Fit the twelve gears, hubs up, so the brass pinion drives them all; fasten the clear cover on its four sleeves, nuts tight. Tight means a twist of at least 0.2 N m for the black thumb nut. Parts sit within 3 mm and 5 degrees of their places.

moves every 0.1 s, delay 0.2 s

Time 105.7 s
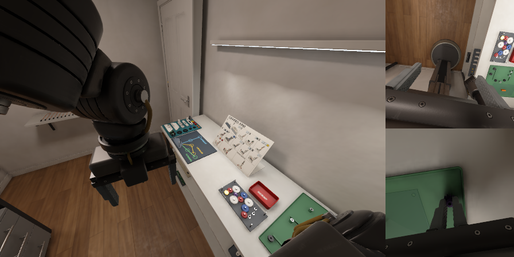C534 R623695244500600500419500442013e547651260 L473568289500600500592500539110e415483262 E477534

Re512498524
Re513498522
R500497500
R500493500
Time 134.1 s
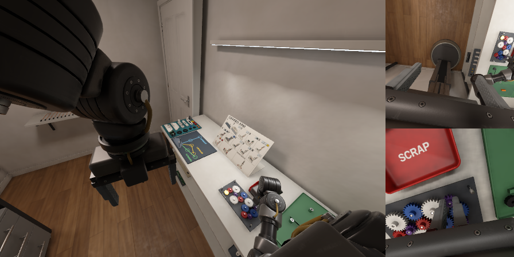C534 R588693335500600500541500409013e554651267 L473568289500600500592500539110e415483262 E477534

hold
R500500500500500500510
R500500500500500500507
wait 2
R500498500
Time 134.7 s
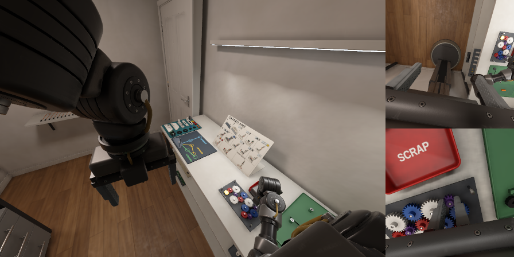C534 R588694336500600500541500409023e554651267 L473568289500600500592500539110e415483262 E477534

R500495500
R501489499500501500500
R503483498
R509483496500504500500
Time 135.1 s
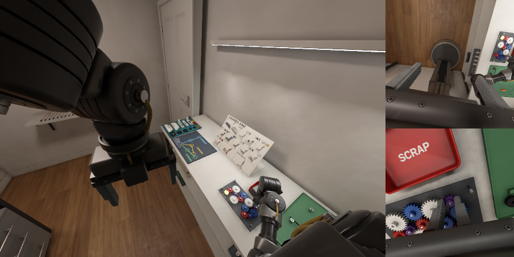C534 R588693336500600500541500409020e554651267 L473568289500600500592500539110e415483262 E477534

R517488493500507500500
R527493490500510500508
R538497486500513500500
R546499483500517500500
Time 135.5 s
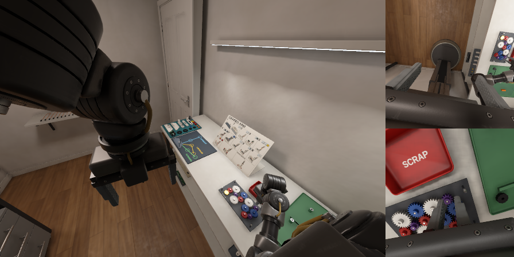C534 R591687334500600500536500407020e554651269 L473568289500600500592500539110e415483262 E477534

R552500480500520500500
R552500481500519500500
R548500482500518500500
R539502485500514499500
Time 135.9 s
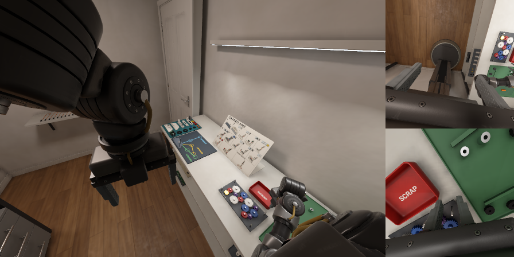C534 R606686329500600500518500402028e560651270 L473568289500600500592500539110e415483262 E477534

R530506489499511499500
R521509492499508499500
R511509495
R505507498
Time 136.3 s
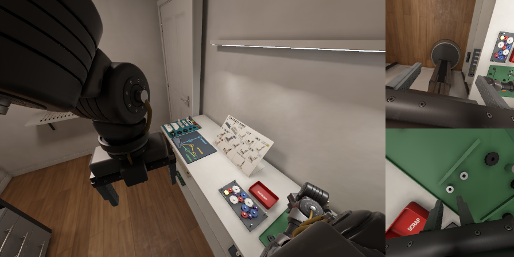C534 R625687321500600500493500400028e568650271 L473568289500600500592500539110e415483262 E477534

R501503500500500500500
hold
hold
hold
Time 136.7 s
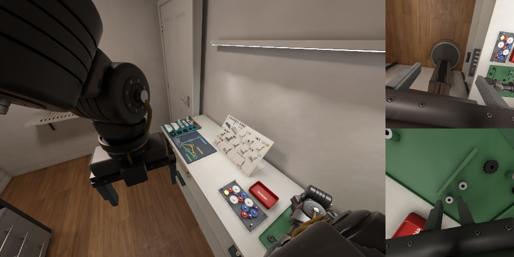C534 R629690320500600500489500401028e570650271 L473568289500600500592500539110e415483262 E477534

R499502500
R499505500
R499510500
R500512500
R500511500
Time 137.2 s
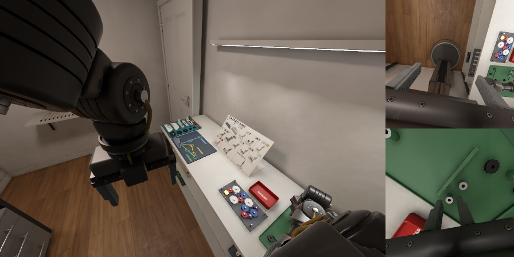C534 R628691320500600500489500401028e570650271 L473568289500600500592500539110e415483262 E477534

R500507500
R499504500
hold
R500500500
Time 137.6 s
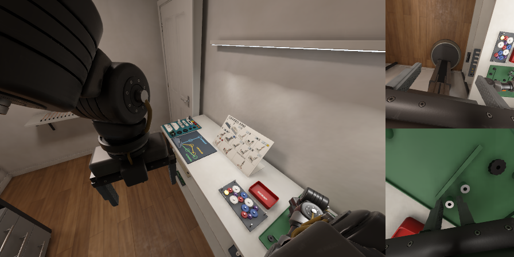C534 R628695320500600500489500401028e570650270 L473568289500600500592500539110e415483262 E477534

R500500500500500500472
hold
hold
R500499500
hold
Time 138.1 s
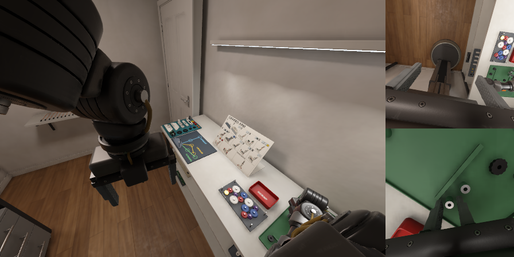C534 R628696320500600500489500401028e570650270 L473568289500600500592500539110e415483262 E477534

hold
hold
R500496500
R500492500
R500485500
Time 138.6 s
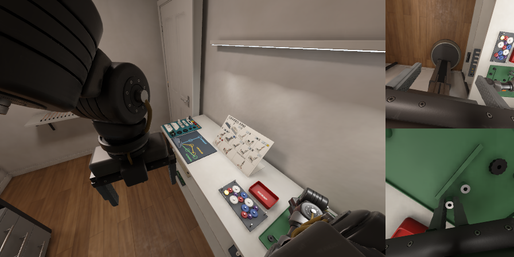C534 R628695320500600500489500401015e570650270 L473568289500600500592500539110e415483262 E477534

R500478500
R498476501500501500500
R494479502500502500500e498499506
R487486506500504500500
